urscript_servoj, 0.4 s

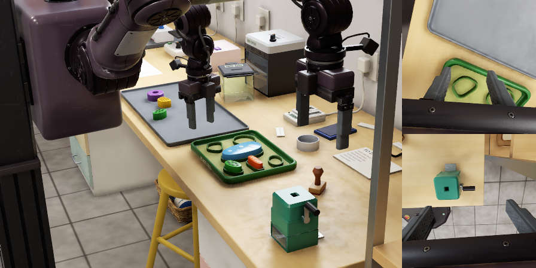R joints 2 126 0 102 -84 36 103, 380 -483 264, 0 0 -100, 0 -100 0, 110. L joints 110 31 -116 116 -68 9 100, 407 103 71, 0 -1 -100, 96 29 0, 54. Torso joints 650. Base. Camera -243 -1351 713, 37 84 -39, 91 -42 -4
servoj([0.0425, 2.2002, -0.0083, 1.7721, -1.4667, 0.6237, 1.7900]) # right
rq_move(0) # right
servoj([1.9277, 0.5413, -2.0302, 2.0285, -1.1889, 0.1517, 1.7429]) # left
rq_move(131) # left
set_torso([0.650])
set_base([0.000, 0.000, 0.0000])

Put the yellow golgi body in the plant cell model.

servoj([0.0417, 2.1988, -0.0096, 1.7724, -1.4651, 0.6216, 1.7904]) # right
servoj([2.0039, 0.7990, -2.1496, 2.0772, -1.2003, 0.1372, 1.4846]) # left
